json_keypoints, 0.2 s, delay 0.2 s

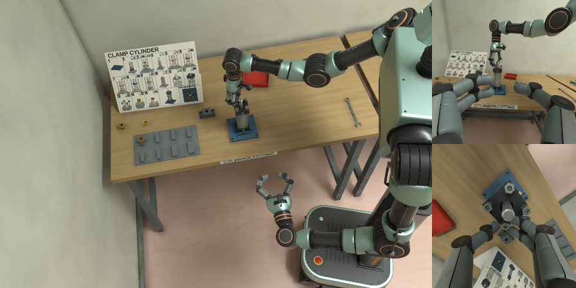R 624 -261 1040, 0 0 -100, 28 96 0, 13, tips 0 -16 145, 12 15 147, -12 15 147. L 422 95 1080, 37 -92 11, -93 -37 0, 29, tips 0 24 129, 12 -23 131, -12 -23 131. Base. Camera 371 761 2317, 19 -52 -84, -97 -21 -9
{"right": {"points": [623.9, -260.9, 1159.9, 619.2, -276.7, 1039.9, 628.7, -244.7, 1039.9], "thumb": [0.0, -15.8, 145.4], "index": [11.5, 14.6, 146.7], "middle": [-11.5, 14.7, 146.9]}, "left": {"points": [377.9, 205.5, 1067.6, 399.2, 85.5, 1080.3, 444.9, 103.7, 1080.2], "thumb": [0.0, 23.5, 129.2], "index": [11.5, -23.0, 130.6], "middle": [-11.5, -22.7, 130.5]}, "base": [0.0, 0.0, 0.000]}

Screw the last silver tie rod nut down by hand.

{"right": {"points": [624.1, -260.5, 1160.3, 620.5, -274.2, 1040.3, 627.5, -246.5, 1040.3], "thumb": [0.0, -11.8, 145.4], "index": [11.5, 10.6, 146.7], "middle": [-11.5, 9.8, 146.9]}, "left": {"points": [377.9, 205.7, 1067.6, 399.3, 85.7, 1080.3, 444.8, 103.8, 1080.3], "thumb": [0.0, 23.6, 129.2], "index": [11.5, -22.4, 130.8], "middle": [-11.5, -22.6, 130.1]}, "base": [0.1, 0.0, 0.000]}
